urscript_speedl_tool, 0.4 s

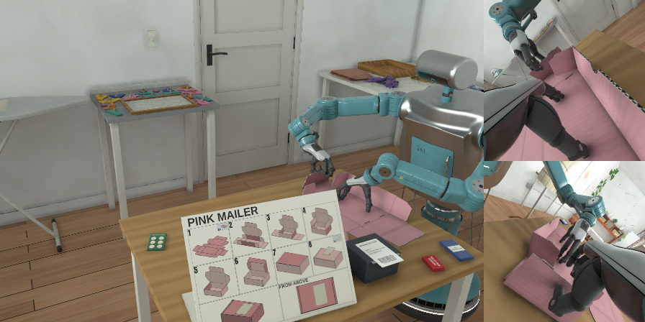R 324 743 1523, 11 98 -17, 52 -21 -83, 27, tips 16 17 106, 16 76 107, 6 43 74. L 423 786 1396, -2 100 1, 69 2 -73, 96, tips 16 10 122, 21 -105 125, 4 -108 125. Base. Camera 801, 1 41 91, 100 -1 0

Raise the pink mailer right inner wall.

speedl(in_tool([-0.001, -0.016, 0.000, 0.03, 0.00, -0.02]), a=5) # right
rq_move(185) # right
set_thumb([0.000, 0.000, 0.000]) # right
set_index([0.001, -0.006, 0.000]) # right
set_middle([0.000, 0.000, 0.000]) # right
speedl(in_tool([0.000, 0.000, 0.000, 0.00, 0.00, 0.00]), a=5) # left
rq_move(26) # left
set_thumb([0.000, 0.000, 0.000]) # left
set_index([0.000, 0.000, 0.000]) # left
set_middle([0.000, 0.006, 0.000]) # left
set_base([0.000, 0.000, 0.000])
